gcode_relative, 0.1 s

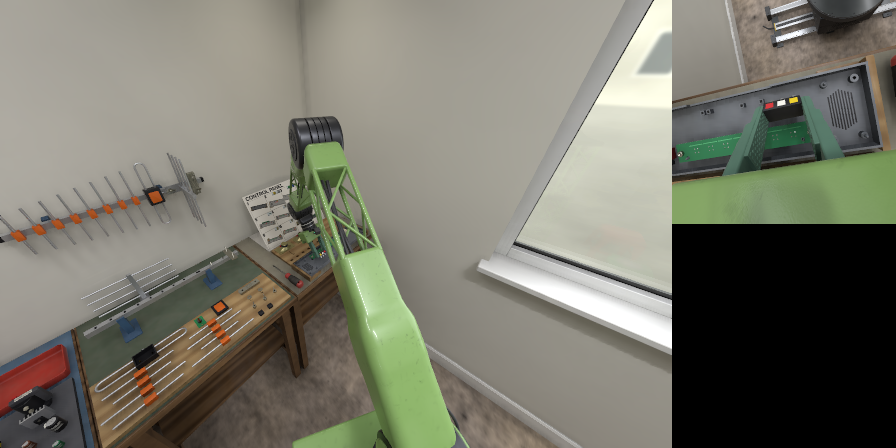R 814 12 40, -41 -29 -87, -57 82 0, 43. Base. Camera 25 170 760, 79 -23 -56, -28 -96 0

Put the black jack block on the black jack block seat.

G91 G1 X-1.2 Y0.8 Z-4.6 A-0.1 B-0.1 C-0.1 S32.9
